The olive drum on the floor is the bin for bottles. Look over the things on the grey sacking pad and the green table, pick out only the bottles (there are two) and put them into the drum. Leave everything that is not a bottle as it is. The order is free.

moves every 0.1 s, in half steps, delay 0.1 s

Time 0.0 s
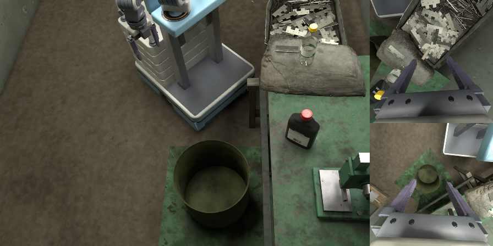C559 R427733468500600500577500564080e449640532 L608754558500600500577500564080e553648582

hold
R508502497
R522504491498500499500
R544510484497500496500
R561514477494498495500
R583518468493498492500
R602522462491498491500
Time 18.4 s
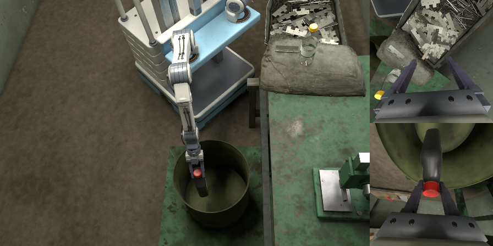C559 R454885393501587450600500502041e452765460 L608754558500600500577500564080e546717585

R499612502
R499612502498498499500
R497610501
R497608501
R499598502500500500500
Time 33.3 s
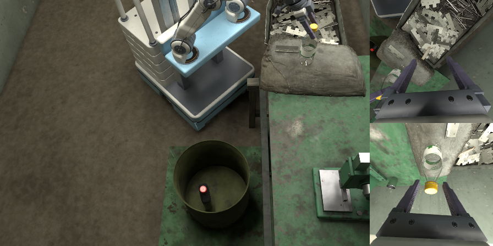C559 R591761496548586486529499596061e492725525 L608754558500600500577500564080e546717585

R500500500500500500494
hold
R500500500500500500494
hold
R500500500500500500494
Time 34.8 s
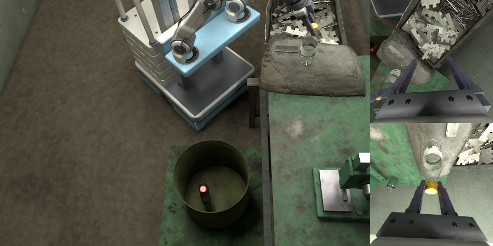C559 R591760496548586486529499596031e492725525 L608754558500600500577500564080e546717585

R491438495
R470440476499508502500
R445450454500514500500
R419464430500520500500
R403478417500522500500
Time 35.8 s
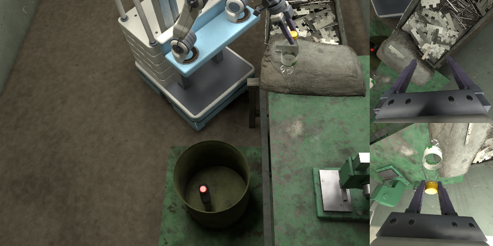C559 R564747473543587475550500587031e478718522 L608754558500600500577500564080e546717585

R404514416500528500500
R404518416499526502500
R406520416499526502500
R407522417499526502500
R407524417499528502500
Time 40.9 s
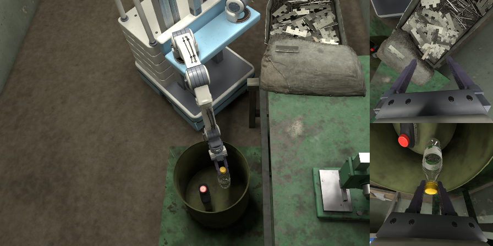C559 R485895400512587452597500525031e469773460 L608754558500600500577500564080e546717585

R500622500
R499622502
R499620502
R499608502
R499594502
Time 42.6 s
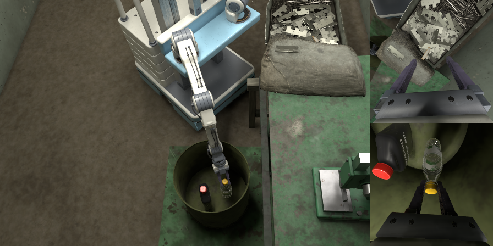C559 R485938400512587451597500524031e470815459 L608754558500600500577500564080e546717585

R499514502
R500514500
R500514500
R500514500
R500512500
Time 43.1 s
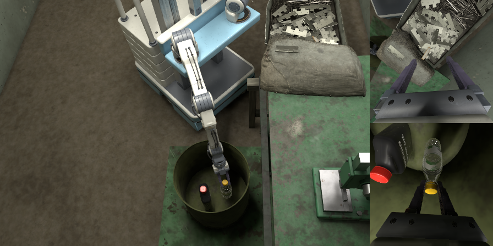C559 R484941400512587452597500524031e470819460 L608754558500600500577500564080e546717585

R500514500
R500514500
R500514500
R500514500
R500514500
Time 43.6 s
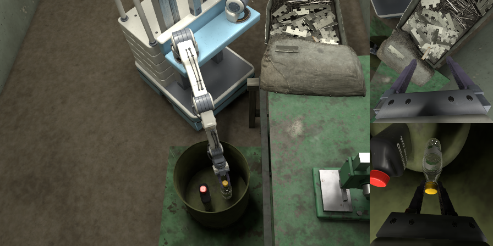C559 R484944400512587452597500524031e469822461 L608754558500600500577500564080e546717585

R500516500
R501514498
R500514500
R500514500
R500514500
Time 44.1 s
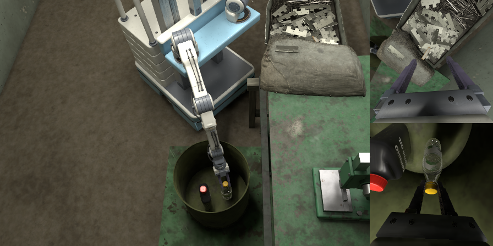C559 R485947400512587452597500524031e469826463 L608754558500600500577500564080e546717585

R500514500
R499514502
R499500502
hold
hold
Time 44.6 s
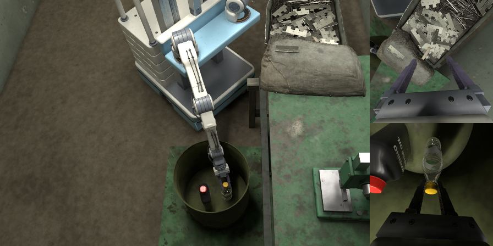C559 R485948399512586451597500524031e469828464 L608754558500600500577500564080e546717585

hold
hold
hold
R499500502500500500539
hold
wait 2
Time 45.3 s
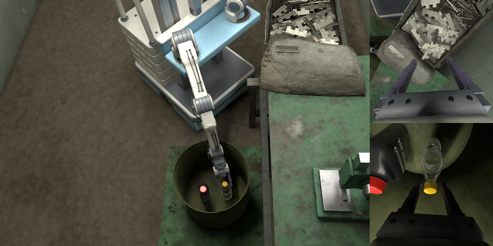C559 R484949400512586451597500524064e469828464 L608754558500600500577500564080e546717585

R500492500
R500480504
R498462508
R498442513502498501500
R498420513
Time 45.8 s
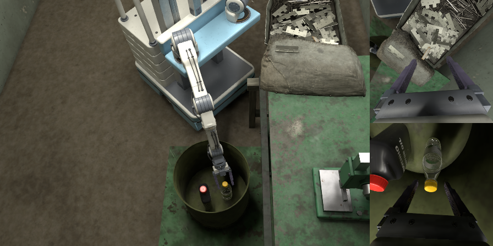C559 R484946401512586451597500524070e469824462 L608754558500600500577500564080e546717585

R497400514
R495384513
R496376512
R497372510
R498372508
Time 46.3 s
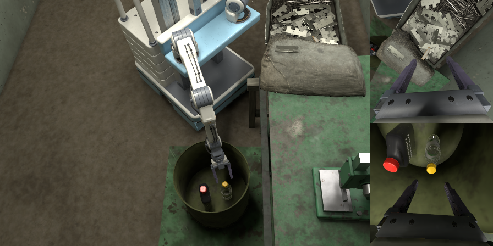C559 R484925403512587452597500525070e470800457 L608754558500600500577500564080e546717585

R498372508
R499372506
R498374508
R500374509
R499376511
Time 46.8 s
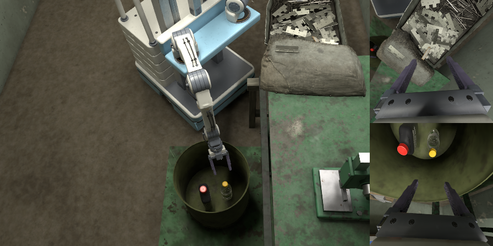C559 R483898405512587452597500525070e470773460 L608754558500600500577500564080e546717585

R497378514
R495378520
R494378526
R493378532
R493380537
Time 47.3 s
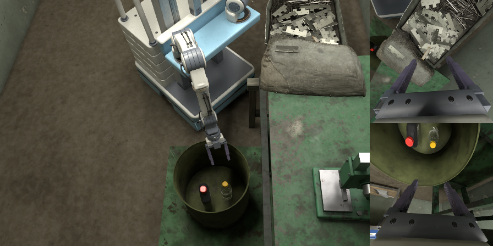C559 R483872408512587452597500525070e467750470 L608754558500600500577500564080e546717585

R490382542
R488382546
R487388547
R488400546
R489420539
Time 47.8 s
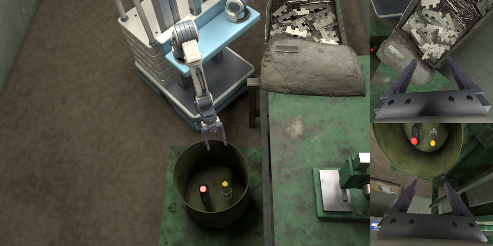C559 R481847417512587452597500525070e463730487 L608754558500600500577500564080e546717585

R491440531
R493460519
R496478512
hold
hold
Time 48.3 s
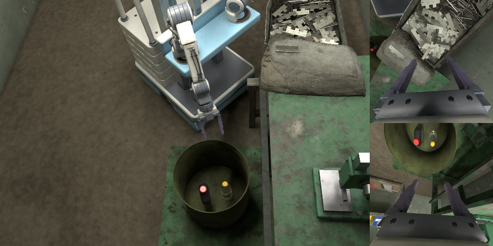C559 R479834423512587452597500525070e460722499 L608754558500600500577500564080e546717585

hold
hold
hold
hold
hold
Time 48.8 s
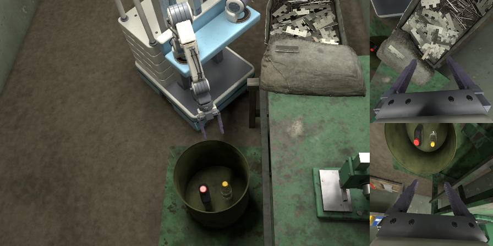C559 R479834424512587452597500525070e460722500 L608754558500600500577500564080e546717585

hold
hold
hold
hold
hold
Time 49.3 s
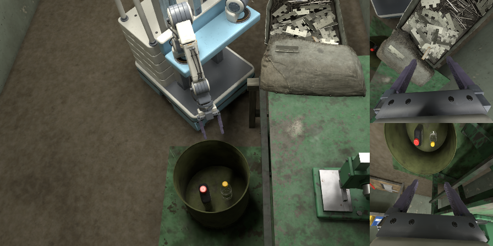C559 R479834424512587452597500525070e460722500 L608754558500600500577500564080e546717585

done
